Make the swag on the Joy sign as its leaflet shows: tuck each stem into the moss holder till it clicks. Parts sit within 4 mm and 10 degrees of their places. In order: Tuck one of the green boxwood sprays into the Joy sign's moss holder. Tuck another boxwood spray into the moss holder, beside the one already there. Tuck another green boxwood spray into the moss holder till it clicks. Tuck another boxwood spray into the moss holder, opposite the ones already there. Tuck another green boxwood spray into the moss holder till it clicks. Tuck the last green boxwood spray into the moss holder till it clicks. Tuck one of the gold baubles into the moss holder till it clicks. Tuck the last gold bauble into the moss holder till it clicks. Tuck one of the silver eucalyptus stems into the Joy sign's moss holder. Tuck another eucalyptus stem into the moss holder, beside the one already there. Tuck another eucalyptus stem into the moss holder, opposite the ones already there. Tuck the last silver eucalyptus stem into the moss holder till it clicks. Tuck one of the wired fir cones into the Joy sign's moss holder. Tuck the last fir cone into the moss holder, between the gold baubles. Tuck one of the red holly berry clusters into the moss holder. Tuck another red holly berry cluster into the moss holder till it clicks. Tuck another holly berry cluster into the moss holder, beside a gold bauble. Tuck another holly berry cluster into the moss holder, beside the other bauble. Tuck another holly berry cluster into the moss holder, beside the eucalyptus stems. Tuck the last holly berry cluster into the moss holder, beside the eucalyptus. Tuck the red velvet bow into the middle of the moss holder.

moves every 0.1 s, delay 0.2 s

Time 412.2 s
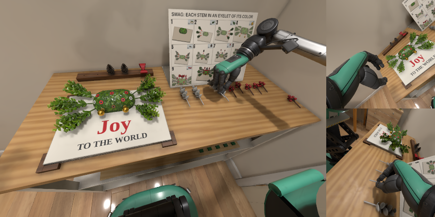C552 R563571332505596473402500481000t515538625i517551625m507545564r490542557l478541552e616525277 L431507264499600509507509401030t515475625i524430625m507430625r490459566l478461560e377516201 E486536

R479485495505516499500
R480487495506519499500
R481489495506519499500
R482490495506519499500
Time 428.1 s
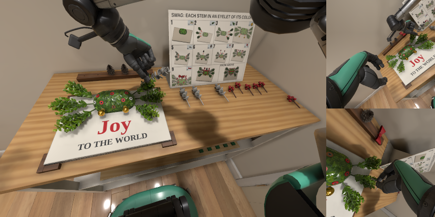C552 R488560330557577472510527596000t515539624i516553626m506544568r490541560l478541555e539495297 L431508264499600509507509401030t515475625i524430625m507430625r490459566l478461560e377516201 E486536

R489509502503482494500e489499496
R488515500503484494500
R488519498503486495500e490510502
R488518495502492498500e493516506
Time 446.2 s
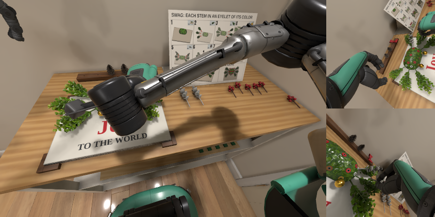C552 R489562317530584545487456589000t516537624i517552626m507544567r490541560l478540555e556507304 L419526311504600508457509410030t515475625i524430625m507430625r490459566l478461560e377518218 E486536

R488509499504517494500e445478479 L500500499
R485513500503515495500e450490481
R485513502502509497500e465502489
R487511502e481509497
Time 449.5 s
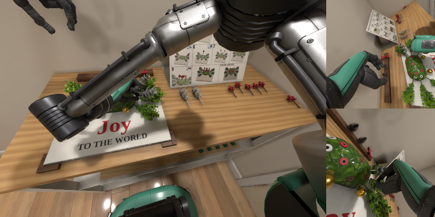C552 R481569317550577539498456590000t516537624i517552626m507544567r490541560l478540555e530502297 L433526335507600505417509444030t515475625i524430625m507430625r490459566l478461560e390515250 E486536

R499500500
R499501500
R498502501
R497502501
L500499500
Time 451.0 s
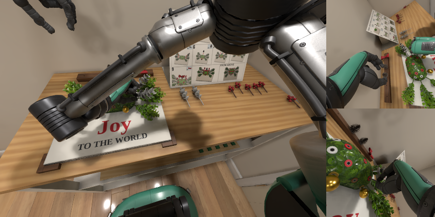C552 R479570318550577539496456590000t516537624i517552626m507544567r490541560l478540555e528503297 L433526335507600505418509444030t515475625i524430625m507430625r490459566l478461560e390515250 E486536

hold
hold
R497502500t500507498i501493498m500500499l501501499
R495504501m500500498r500501498l501501498
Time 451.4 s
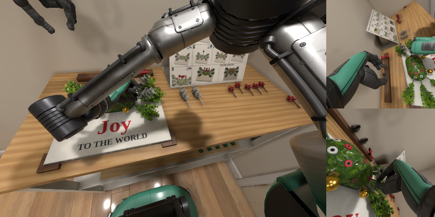C552 R479570318550577539497456590000t516537624i517552626m507544567r490541560l478540555e528503297 L433526335507600505418509444030t515475625i524430625m507430625r490459566l478461560e390515250 E486536

R494504501t500508498i501492497m500500497e495507501
R496503501r500501498l500501498e497507501
R497503501
R498502501
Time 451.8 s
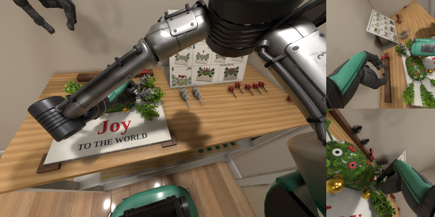C552 R478572318550577539497457590000t515537624i517551626m507544565r490542558l479541553e527505297 L433526335507600505418509444030t515475625i524430625m507430625r490459566l478461560e390515250 E486536

R498501500
hold
hold
hold
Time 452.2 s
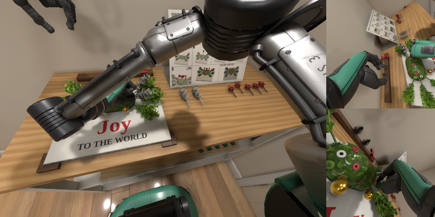C552 R477572318550577539497456590000t514537624i517552626m507544564r490542557l478542552e526506297 L433525335507600505418509444030t515475625i524430625m507430625r490459566l478461560e390515250 E486536

Rt503508498m500501499r500500499
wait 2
R500500501
R501500501t502506498i501494498
Rt501502499i501498499
Rt500499500i500501500
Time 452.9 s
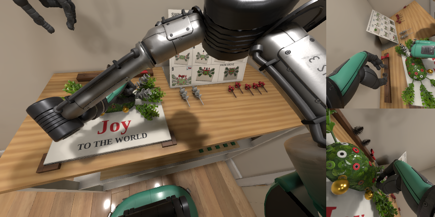C552 R477572318550577539497457590000t514537624i517551625m507545563r490542557l478542552e526505297 L433525335507600505418509444030t515475625i524430625m507430625r490459566l478461560e390515250 E486536

Rt500499500i500502500
Rt500498500i499502500
Rt500498500i499503500
Rt500496500i499506500m500500502r500499501l500499501
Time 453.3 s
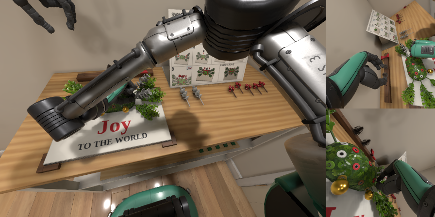C552 R477572319550577539497457590000t514535624i517553625m507545563r490542557l478542552e526505297 L433525335507600505418509444030t515475625i524430625m507430625r490459566l478461560e390515249 E486536

Rt501497500i499506500r500499504l501498503
Rt501499500m500498505l501498503
Rt501502500m500499504r500499507l500499505
R499498499m499499507
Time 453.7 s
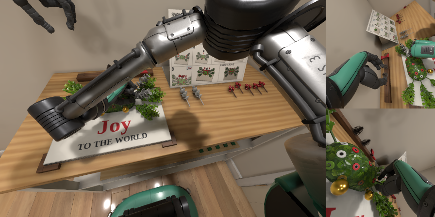C552 R477572319550577539497457590005t515532624i516559625m507544567r490541560l479540555e526505297 L433525335507600505418509444030t515475625i524430625m507430625r490459566l478461560e390515249 E486536

R495491495r500499504l500500504
R492483492t500497500i500503500m500499504r500500502e495487492
R498472494500500501500t500495500i499505500m500500502e502478491
R509465498500500502500e516473494
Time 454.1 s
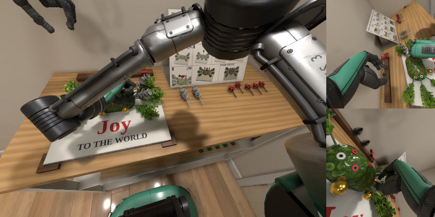C552 R475569317550577539497456590004t515533624i516560625m506543573r490540565l478539559e525503296 L433526335507600505418509444030t515475625i524430625m507430625r490459566l478461560e390515249 E486536

R525464505501499504500e533466495
R538465511501498506500e545457489
R544466514501498507500i500501500e555458486
R545467514501499508500e561470488
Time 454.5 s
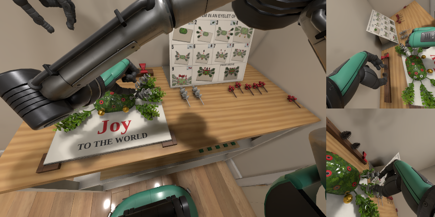C552 R484555319545579541498455589010t515529624i515564625m506544574r490540566l479539559e538489292 L433525335507600505418509444030t515475625i524430625m507430625r490459566l478461560e390515249 E486536

R545468514501499508500
R545468515501498508500
R545468515501498508500e571504490
R545468515502498508500e570512487
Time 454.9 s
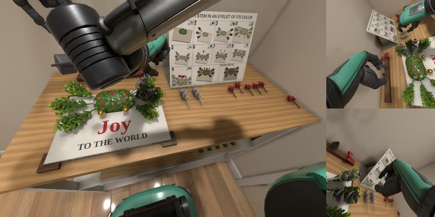C552 R504540326533584543501454589011t515529624i515565625m506544574r490540566l479539559e565480288 L433526335507600505418509444030t515475625i524430625m507430625r490459566l478461560e390515249 E486536

R545468514502498508500e568523486
R545468514502498508500e565534486
R545469515502498508500e559541486
R546469516502499508500e551542483
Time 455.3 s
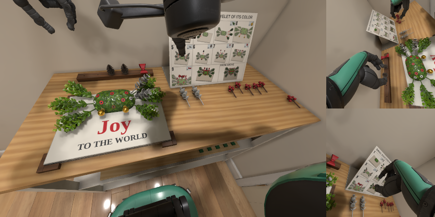C552 R520528332522586546504452588011t515529624i515565625m506544574r490540566l479539559e594489283 L433525335507600505418509444030t515475625i524430625m507430625r490459566l478461560e390515250 E486536

R547469515502499508500e543540479
R546471515502498508500e536539478
R545472515502498507500e528533478
R543476514502499506500e522525478
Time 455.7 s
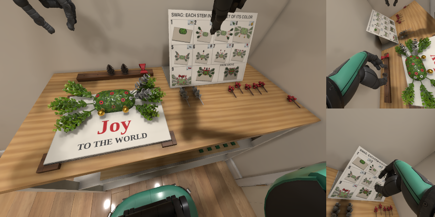C552 R541514340509587549508451587011t515529624i515565625m506544574r490540566l479539559e613507275 L433526335507600505418509444030t515475625i524430625m507430625r490459566l478461560e390515250 E486536

R536484511
R528491509501500502500
R516497505
hold
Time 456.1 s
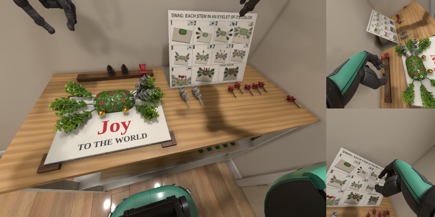C552 R555508345505587550510450586011t515529624i515565625m506544574r490540566l479539559e620516267 L433526335507600505418509444030t515475625i524430625m507430625r490459566l478461560e390515250 E486536

hold
R499500500
hold
hold
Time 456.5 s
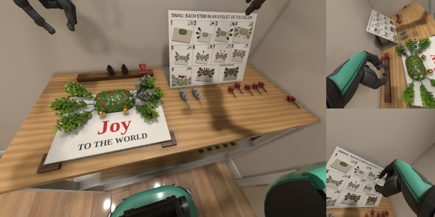C552 R555508345505587550509450586011t515529624i515565625m506544574r490540566l479539559e621516267 L433526335507600505418509444030t515475625i524430625m507430625r490459566l478461560e390515250 E486536

Lt500502500i500499501m500501500
Lt500509501i499490502m499508496
Lt499522501i496477501m498523477
Lt500530499i494471499m499523462
Lt500527497i493477497m499514462
Li494486496m500505477
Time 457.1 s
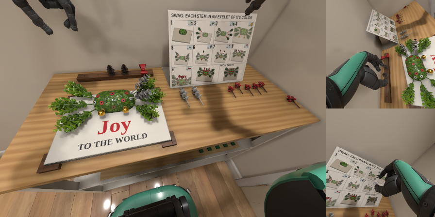C552 R555508345505587550510450586011t515529624i515565625m506544574r490540566l479539559e621516267 L433526335507600505418509444050t515496626i521408627m505452602r490459566l478461560e390515250 E486536

Li498495498m501501488
Li499497499m501501494
Lm501500496
Lt500496501i499501500
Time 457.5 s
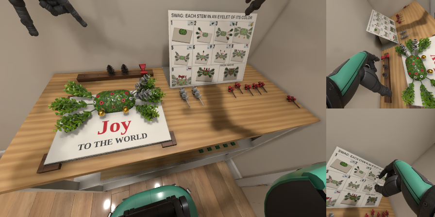C552 R555508345505587550509450586011t515529624i515565625m506544574r490540566l479539559e621516267 L433526335507600505418509444070t515511623i516397625m506457576r490459566l478461560e390515250 E486536

L506502499t500488501i499508501
L515504498t500484501i500511501
L528510498499501500500t500486500i500513500
L538515497499503500500t500488500i500512500e505502508
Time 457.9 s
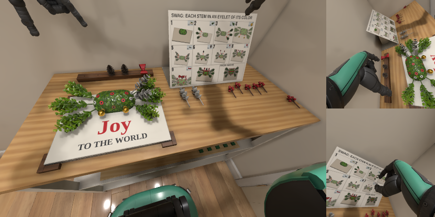C552 R555508345505587550509450586011t515529624i515565625m506544574r490540566l479539559e621516267 L436527335507600505418509444056t515501624i515403625m506457574r490459566l478461560e390515250 E486536

L546520497498503500500t500487500i500513500e507502510
L549522497497504500500t500485500i500513500e510503513
L551524497497504499500t500488500i500512500e512504515
L552523497497504499500t500491500i500512500
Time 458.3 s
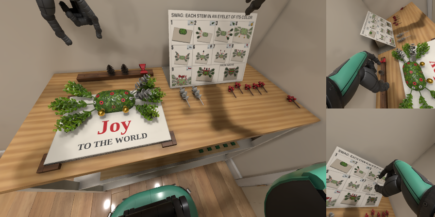C552 R555508345505587550509450586011t515529624i515565625m506544574r490540566l479539559e621516267 L451533334507600502416507447035t515487624i515418625m506457574r490459566l478461560e393516254 E486536

L552523496497504500500t500492500i500511500
L552524496498504500500t501500500i500503500
L551524497498504500500t500502500i500501500e522505520
L551524497497504499500t500497500i500503500e525504520
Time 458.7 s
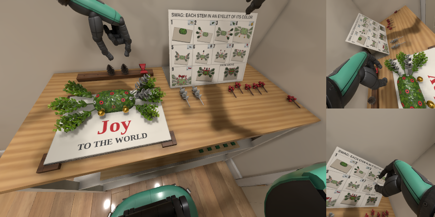C552 R555508345505587550510450586011t515529624i515565625m506544574r490540566l479539559e621516267 L476544333507600497412505452015t515475624i515432625m506457574r490459566l478461560e401518262 E486536

L551523497497504499500t500495499i500505499e528503520
L552523496498504500500t500499500i500501500
L552524496498504500500t500499500i500501500
L551524497497504500500t501494499i501506499m500500499r500500499l501500499
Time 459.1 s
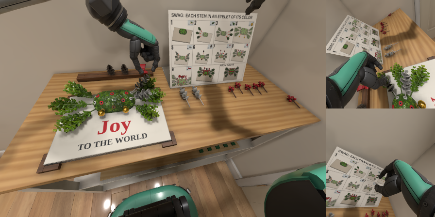C552 R555508345505587550510450586011t515529624i515565625m506544574r490540566l479539559e621516267 L495553332507599492410503457012t515473624i515435625m506457574r490459566l478461560e413520271 E486536

L550525497497504500500t500498500i500501500m500499500r500501500l501500500
L550526496498504500500t500496499i500504499r500500499e540509515
L546525496499503500500t499502501i499497501m500500501r500500501e536507511
L539524496499502500500e531508507
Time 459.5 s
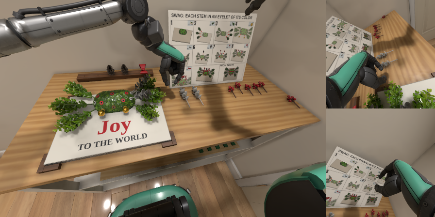C552 R555508345505587550510450586011t515529624i515565625m506544574r490540566l479539559e621516267 L519565331506599486407500463008t515470624i516437625m506456574r490460566l479461559e429525278 E486536

L526521497
L513519497
L504513498
hold
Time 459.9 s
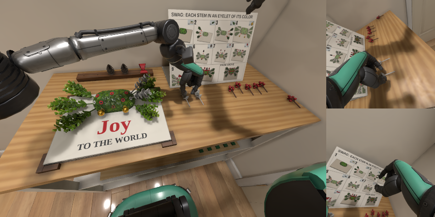C552 R555508345505587550510450586011t515529624i515565625m506544574r490540566l479539559e620516267 L531575330505599485406499465011t515472625i515435626m506457575r490460566l479461560e438528281 E486536

hold
hold
hold
L499506500
L498512501
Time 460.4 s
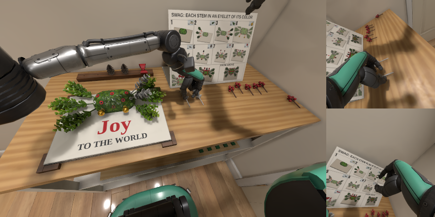C552 R555508345505587550510450586011t515529624i515565625m506544574r490540566l479539559e621516267 L531576329505599485406500465011t515472625i515435626m506457575r490460566l479461560e438529281 E486536

L498514500500501499500
L499513499
L500511499
L501509499
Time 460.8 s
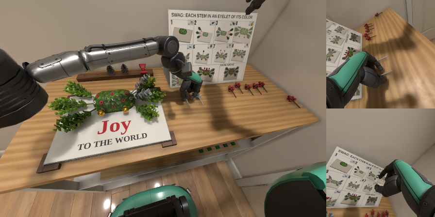C552 R555508345505587550510450586011t515529624i515565625m506544574r490540566l479539559e621516267 L530581330506599485406501466011t515472625i515435626m506457575r490460566l479461560e438532280 E486536

L501506499
L500505499
hold
hold
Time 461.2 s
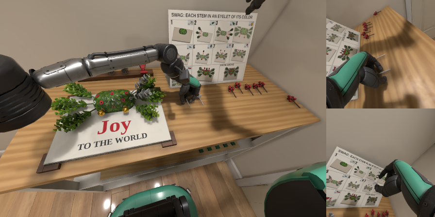C552 R555508345505587550510450586011t515529624i515565625m506544574r490540566l479539559e621516267 L531584329506599485406501466011t515472625i515435626m506457575r490460566l479461560e438534280 E486536

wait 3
L500497500
L500494500t500496500i500504500
Lt500494500i500506500
Lt500494500i501506500
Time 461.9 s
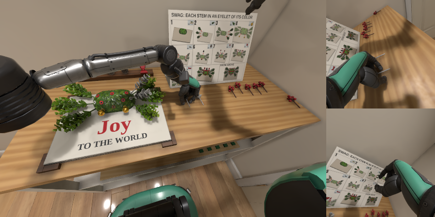C552 R555508345505587550510450586011t515529624i515565625m506544574r490540566l479539559e621516267 L531584329506599485406501466010t515471625i515436626m506457575r490460566l479461560e438533280 E486536

L500499500t500495500i501506500
Lt500495500i501506500
Lt500495500i500506500
Lt500495500i501506500
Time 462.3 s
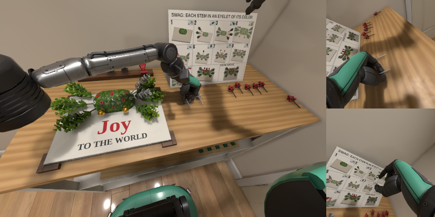C552 R555508345505587550510450586011t515529624i515565625m506544574r490540566l479539559e621516267 L531583329506599485406501466000t515464625i516443626m506457575r490460566l479461560e438533280 E486536

hold
Lt501497499m500500499r500500499l500500499
Lm500500498r500500498
Li500502499m500500497l500500498
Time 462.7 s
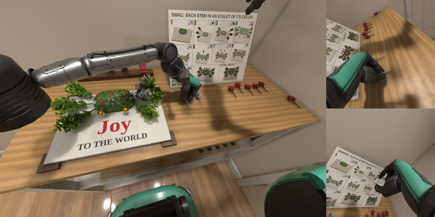C552 R555508345505587550510450586011t515529624i515565625m506544574r490540566l479539559e621516267 L531583329506599485406501466000t515462625i517447626m506457575r490460566l479461560e438533280 E486536

Lr500500498
hold
Lt501494498i500502499m500500499
Lt501492498i500502499m500500498r500499498l500500499
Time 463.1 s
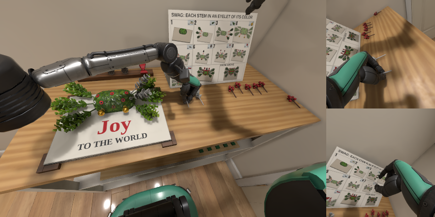C552 R555508345505587550510450586011t515529624i515565625m506544574r490540566l479539559e621516267 L531583329506599485406501466000t515464625i517449625m506457572r490460564l479461558e438533280 E486536

L500499500m500500497l500499498
L500495500r500499498
L500490500m500500498r500500498l500499498
L500483499t501492497r500500498e501488501
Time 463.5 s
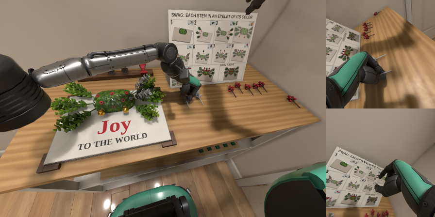C552 R555508345505587550510450586011t515529624i515565625m506544574r490540566l479539559e621516267 L531583329506599485406501466000t515463625i517449625m506457569r490459562l479460556e438533280 E486536

L500479499
L500478500
L500482500499500500500
L500489500
